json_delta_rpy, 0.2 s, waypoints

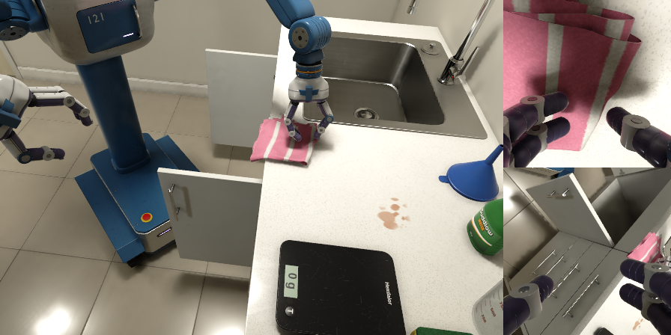R 598 -243 1127, -6 58 -82, -15 80 58, 55, tips 0 -37 145, 12 35 147, -12 35 147. L 715 242 951, 29 -11 -95, 68 72 13, 30, tips 0 25 145, 12 -24 147, -12 -22 146. Camera 1103 -272 1526, -50 43 -75, 62 78 4

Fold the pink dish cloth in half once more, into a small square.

{"right": {"position": {"x": 0.1, "y": 0.0, "z": 0.1}, "grip": 0.45, "thumb": {"thumb_x": 0.0, "thumb_y": -0.6, "thumb_z": 0.0}, "index": {"index_x": 0.0, "index_y": 0.7, "index_z": -0.1}, "middle": {"middle_x": 0.0, "middle_y": 1.0, "middle_z": -0.1}}, "left": {"position": {"x": 0.5, "y": 0.5, "z": 4.8}, "grip": 0.45, "thumb": {"thumb_x": 0.0, "thumb_y": 12.0, "thumb_z": 0.3}, "index": {"index_x": 0.0, "index_y": -12.1, "index_z": -0.5}, "middle": {"middle_x": 0.0, "middle_y": -13.7, "middle_z": 0.8}}}
